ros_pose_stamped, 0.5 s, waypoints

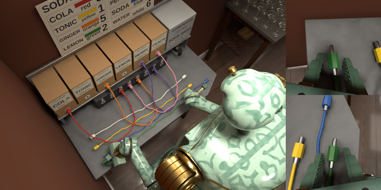R 298 -258 20, 20 -61 -77, -95 -31 0, 34. L 299 389 19, 20 61 -77, 95 -32 0, 34. Base. Camera 54 369 1212, 33 -27 -90, -61 -79 2
right_pose: {position: {x: 0.2977, y: -0.2576, z: 0.0198}, orientation: {x: 0.760, y: -0.553, z: 0.277, w: 0.199}}
right_gripper: {position: 0.0336}
left_pose: {position: {x: 0.2989, y: 0.3894, z: 0.0187}, orientation: {x: -0.762, y: -0.550, z: -0.278, w: 0.200}}
left_gripper: {position: 0.0338}
base: {forward: 0.0000, left: 0.0000, turn_left: 0.000}

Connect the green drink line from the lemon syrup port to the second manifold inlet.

right_pose: {position: {x: 0.2975, y: -0.2577, z: 0.0192}, orientation: {x: 0.760, y: -0.553, z: 0.276, w: 0.199}}
right_gripper: {position: 0.0000}
left_pose: {position: {x: 0.2981, y: 0.3894, z: 0.0193}, orientation: {x: -0.763, y: -0.549, z: -0.277, w: 0.200}}
left_gripper: {position: 0.0000}
base: {forward: 0.0002, left: 0.0000, turn_left: 0.000}
